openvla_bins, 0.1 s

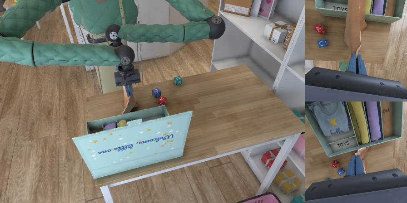R -109 -38 1135, 4 73 68, -98 17 -13, 3. L -174 -158 1283, 6 85 52, -99 11 -6, 4. Base. Camera 962, -4 -73 -68

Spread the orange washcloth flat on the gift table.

129 122 126 128 127 127 1 130 120 127 129 126 126 14 128 128 128
